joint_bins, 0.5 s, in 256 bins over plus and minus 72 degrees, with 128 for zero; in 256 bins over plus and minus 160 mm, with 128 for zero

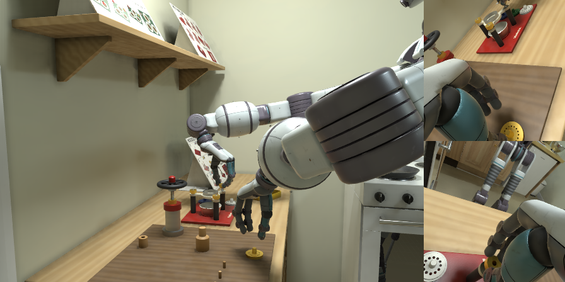R joints 91 26 -84 55 106 -107 -133, 751 -199 127, 0 0 -100, -96 28 0, 17, tips 21 38 153, 34 74 154, 8 76 155. L joints 80 62 -94 129 34 -51 51, 528 151 86, 0 1 -100, -85 53 0, 40, tips 21 -28 153, 34 -88 154, 9 -88 154. Torso joints 525. Base. Camera 281 1089 457, 37 -92 -12, -93 -37 -1

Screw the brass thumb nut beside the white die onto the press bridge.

127 128 128 127 128 128 128 0 128 129 128 127 127 128 128 128 128 128 128 128 128 128 128 128 85 128 128 128 128 128 128 128 128 128 128 128 128 128
